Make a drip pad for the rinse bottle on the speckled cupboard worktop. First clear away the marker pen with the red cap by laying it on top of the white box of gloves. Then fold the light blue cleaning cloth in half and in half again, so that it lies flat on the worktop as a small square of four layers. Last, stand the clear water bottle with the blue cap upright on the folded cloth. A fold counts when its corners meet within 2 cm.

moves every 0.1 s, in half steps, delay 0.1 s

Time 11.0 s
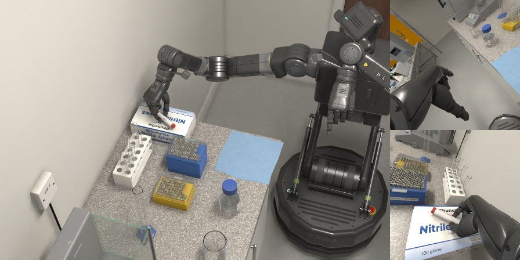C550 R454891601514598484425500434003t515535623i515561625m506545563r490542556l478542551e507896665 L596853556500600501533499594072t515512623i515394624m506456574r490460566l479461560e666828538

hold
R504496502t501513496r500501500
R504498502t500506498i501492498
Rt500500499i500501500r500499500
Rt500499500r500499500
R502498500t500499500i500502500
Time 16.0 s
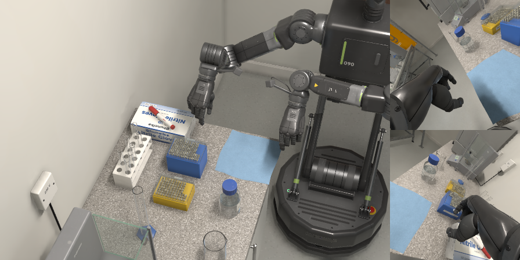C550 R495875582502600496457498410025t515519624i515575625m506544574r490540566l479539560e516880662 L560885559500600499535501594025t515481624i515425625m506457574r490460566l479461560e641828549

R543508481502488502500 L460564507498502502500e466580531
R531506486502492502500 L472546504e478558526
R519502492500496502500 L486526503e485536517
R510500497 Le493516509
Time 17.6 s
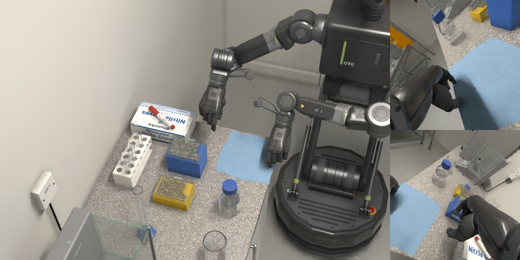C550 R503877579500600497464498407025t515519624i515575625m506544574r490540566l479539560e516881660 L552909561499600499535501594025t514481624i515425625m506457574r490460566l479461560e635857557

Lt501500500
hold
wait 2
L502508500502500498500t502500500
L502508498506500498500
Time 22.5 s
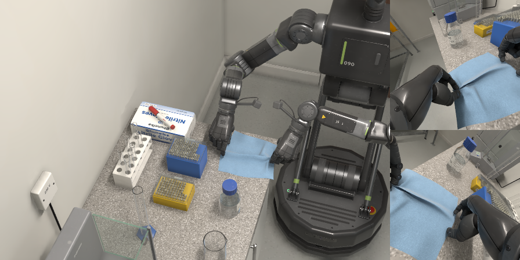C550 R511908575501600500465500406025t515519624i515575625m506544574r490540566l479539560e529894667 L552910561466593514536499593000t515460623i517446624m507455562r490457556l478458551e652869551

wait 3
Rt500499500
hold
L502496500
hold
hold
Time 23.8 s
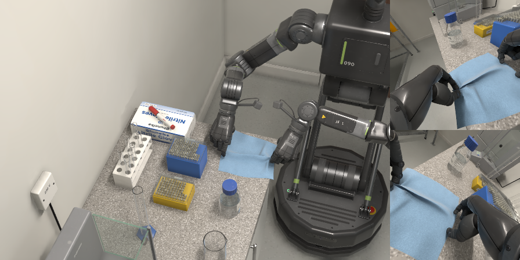C550 R512909575501600500465500406026t515519624i515575625m506544574r490540566l479539560e529895667 L552909561466593514536499593000t515460623i517446624m507455562r490457556l478458551e652869551

R504504500
Rt501500500
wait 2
Rt501505500i500495500
hold
R502506500
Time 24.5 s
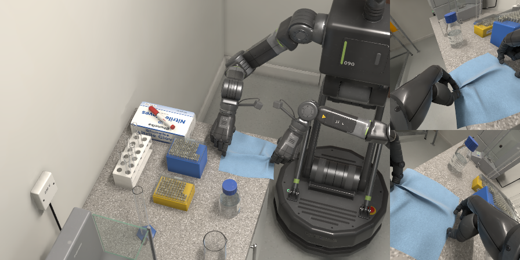C550 R512909575501600500465500406023t514520624i515574625m507544574r490540566l479539560e530895667 L552909561466593514536499593000t515460623i517446624m507455562r490457556l478458551e652869551

Rt500504500i500495500
Rt500504500i500495500
Rt500504500i500494500 L502500500
R502508502t500504500i500494500
Rt500504500i500493500
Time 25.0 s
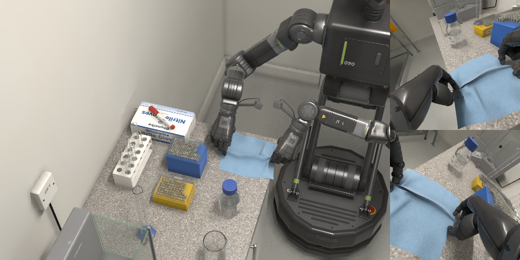C550 R512909575501600500465500406017t515525624i515570626m507544574r490540566l479539560e530895667 L552909561466593514536499593000t515460623i517446624m507455562r490457556l478458551e652869551

Rt501504500i501492500
R502508502t500505500i501491499
Rt500504500i501490499
Rt500504500i501490499
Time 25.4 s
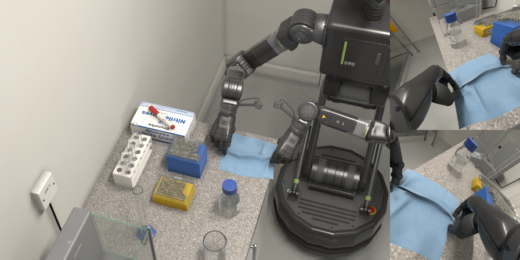C550 R512908575500600499465499406010t515529624i515565627m507544574r490540566l479539560e530895668 L553910561466593514536499593000t515460623i517446624m507455562r490457556l478458551e652869551

Rt500504500i501492499
Rt500504500i501492499
R504506502t500505500i501492499
Rt500505500
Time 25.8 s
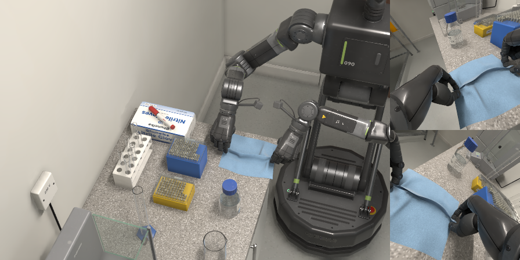C550 R512909575500600499465499406001t515534624i516557626m507544574r490540566l479539560e530895668 L553910561466593514536499593000t515460623i517446624m507455562r490457556l478458551e652869551

R502508500t500505500i501494499
Rt501505500i501495499
Rt501506500
Rt500504499i500497499
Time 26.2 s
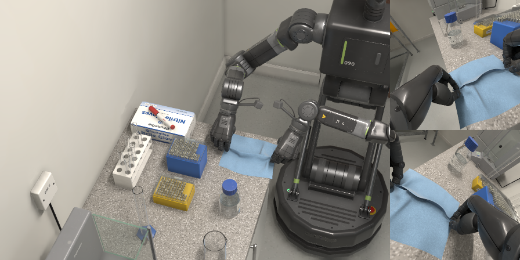C550 R512909575501600500465500406000t515537625i517552626m507544574r490540566l479539560e530895668 L553909561466593514536499593000t515460623i517446624m507455562r490457556l478458551e652869551

Rt501509497i501492497m500500499r500500499l500500499
Rt501513495i502488495m500500497r500500497l501500497
Rt501515495i502487495
R502508500t501516495m500500497r500500497l501501497
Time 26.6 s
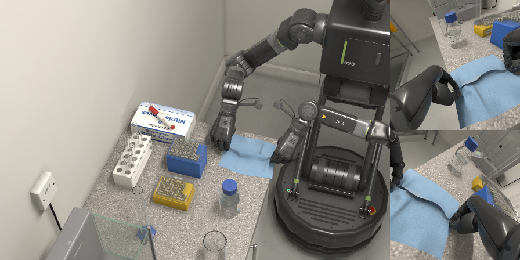C550 R512908575501600500465500406000t515537625i517550625m507544573r490540565l479539559e530895667 L553910561466593514536499593000t515460623i517446624m507455562r490457556l478458551e652869551

Rm500500497r500500497l501500497
R500498498t502521493i503484493m500500497r500500497l500500498 L500488496e500488494
R496482494t502523492i503482492m500500497r500500497l500500498 L497472490e497480492
R489462487m500500497r500500497l500500498 L495458484500500502500e495476490
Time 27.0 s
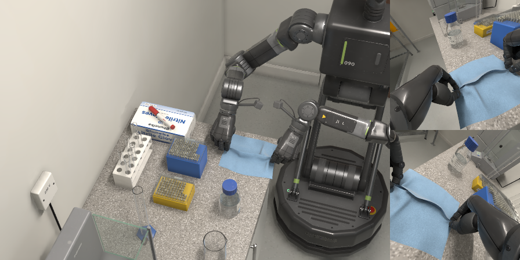C550 R512908575501600500465501406000t515537625i517550625m507544569r490540561l479539555e529895667 L552909561466593514536499593000t515460623i517446624m507455562r490457556l478458551e652868550

R489446483t502522492i503480491m500500497l500501498 L493450483e493466488
R486442479498500502500m500500497r500501498l500501498 L490446477498500502500e491448485
R482442473494500502500m500500497 L485444467496500502500e491444487
R479446465492500503500m500501498l500501499 L483448461492500503500e491456491
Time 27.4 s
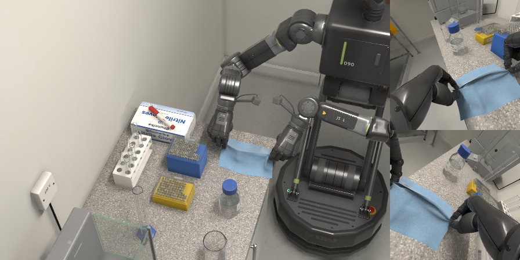C550 R509899572500600500465500406000t515538625i518551626m507544565r491540558l479540552e524891661 L550899557465592514536500593000t515460623i517446624m507455562r490457556l478458551e650861547

R479448459490500503500m500501498r499501499l500501499 L481450457490500505500e487450493
R481454461490500505500 L481456461490500505500e489448493
R484462471490500505500r499501499 L486462469492500503500e492460497
R491476483r500502499 L493478483496500502500
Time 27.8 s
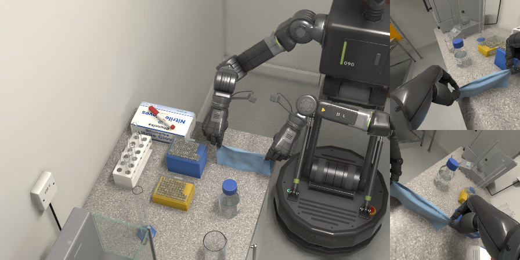C550 R504889563498600494465493407000t515538625i518551626m507545563r490541557l478541551e520887653 L546889548462592508536506593000t515460623i517446624m507455562r490457556l478458551e649850545

L497486492
R502494500
hold
hold
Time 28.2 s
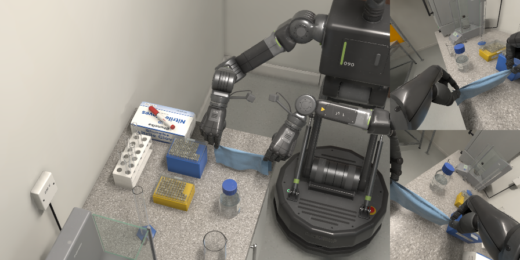C550 R503886561497600491465491407000t515538625i518551626m507545562r490543556l478541551e519886651 L544886545462592507536508593000t515460623i517446624m507455562r490457556l478458551e648848545

hold
hold
hold
hold
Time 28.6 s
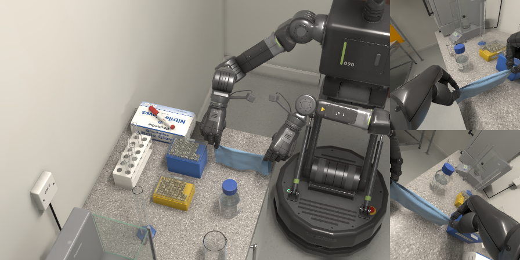C550 R503886561497600491465491407000t515538625i518551626m507545562r490543556l478541551e519886651 L544886545462592507536508593000t515460623i517446624m507455562r490457556l478458551e648848545

hold
hold
hold
hold
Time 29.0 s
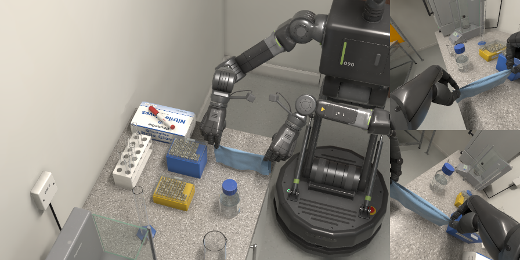C550 R503886561497600491465491407000t515538625i518551626m507545562r490543556l478541551e519886651 L544886545462592507536508593000t515460623i517446624m507455562r490457556l478458551e648848545

hold
hold
R507512515488500505500 L509512517488500503500
R514528529479500508500 L515528533479500508500
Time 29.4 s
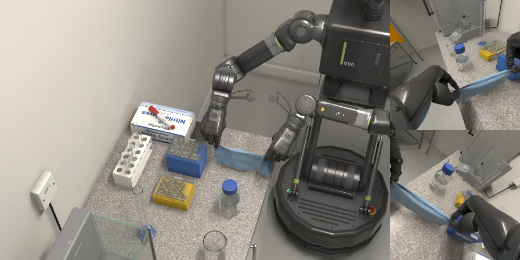C550 R503886561497600491465491407000t515538625i518551626m507545562r490543556l478541551e519886651 L544886545462592507536508593000t515460623i517446624m507455562r490457556l478458551e648848545

R519540543471500510500 L517540545473500510500
R520542547467500513500 L520544549469500512500e499560518
R520542549469500512500 L520546549467500513500e500584528
R520538547471500512500 L518542547469500512500e501588534
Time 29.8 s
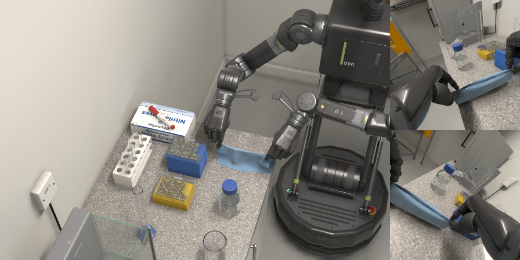C550 R505893568491595472467470411000t515538625i518551626m507545562r490543556l478541551e532897667 L547894553456589490535528590000t515460623i517446624m507455562r490457556l478458551e649855547

R519536543473500510500 L517538543473500512500e501578534
R517532539475500510500 L517532537475500510500e502566532
R517530537475500510500 L515530535475500510500e503560534
R517530535477500510500 L515528537477500510500e503558538
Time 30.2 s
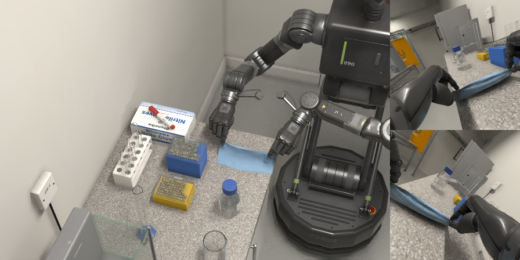C550 R508900576484588455469452418000t515538625i518551626m507545562r490543556l478541551e552904684 L550901560449582474532546583000t515460623i517446624m507455562r490457556l478458551e649872553

R515524533481500508500 L515524535481500508500e507552536
R512520529486500505500 L514522529486500505500e509548533
R508514521492500503500 L510514519490500503500e508538527
R505508514494500500500 L507510514494500502500e506526520
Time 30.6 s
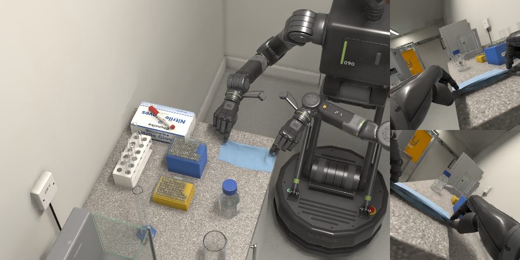C550 R511906584479578441473437427000t515538625i518551626m507545562r490543556l478541551e564902696 L553907568444573461529561574000t516460623i517446624m507455562r490457556l478458551e651883561

R502504506
hold
hold
hold
